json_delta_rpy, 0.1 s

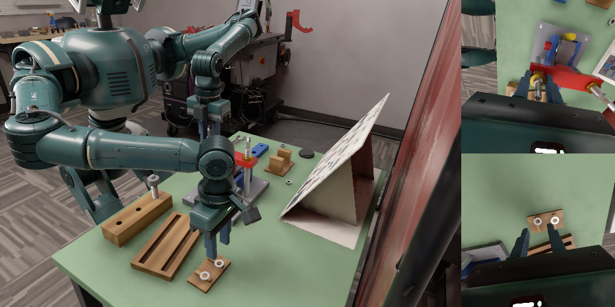R 582 -228 71, 0 0 -100, -1 -100 0, 36. L 393 4 162, 1 0 -100, 100 0 1, 29. Base. Camera 827 -572 522, -47 74 -49, 84 54 1

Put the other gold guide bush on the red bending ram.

{"left": {"position": {"x": 0.0, "y": 0.0, "z": -1.9}, "grip": 0.00}}
